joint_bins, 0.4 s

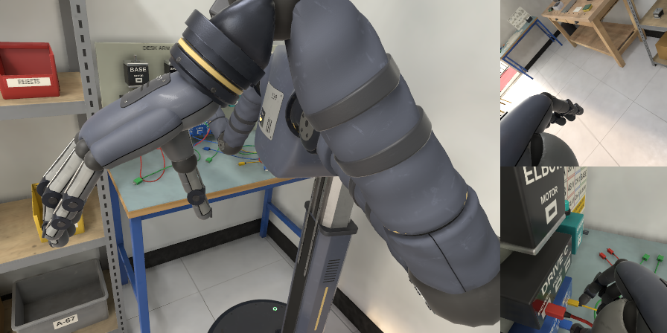R joints 11 22 61 108 -43 -104 90, 180 -719 221, 15 -51 -85, -96 -28 0, 13, tips 12 29 123, 15 69 125, 7 45 65, -10 42 58, -22 41 53. L joints 4 83 44 112 88 -102 17, 389 470 482, 0 0 -100, -100 0 0, 96, tips 15 12 123, 21 -106 124, 4 -106 125, -13 -107 122, -28 -104 102. Torso joints 795. Base. Camera 360 731 666, -24 -86 -46, -97 22 9

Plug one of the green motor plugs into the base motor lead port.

98 99 146 190 177 138 86 52 129 128 129 128 126 128 127 129 132 128 127 130 128 127 130 128 128 128 128 128 128 128 255 128 128 128 128 128 128 128 128 128 128 128 128 128 128 128 128 128 128 128
